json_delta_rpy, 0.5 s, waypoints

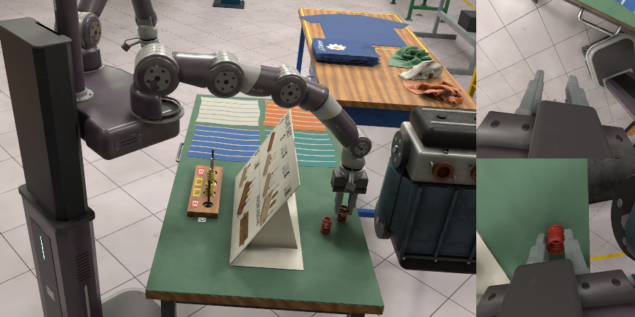R 502 -493 860, 0 0 -100, 70 -71 0, 27. L 446 384 999, 7 -6 -100, -58 -82 0, 36. Base. Camera -600 -1136 1732, 61 61 -51, 73 -68 6

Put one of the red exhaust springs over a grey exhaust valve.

{"right": {"position": {"x": -0.3, "y": -1.2, "z": 33.3}, "grip": 0.23}, "left": {"position": {"x": 0.1, "y": -0.1, "z": 0.0}}}
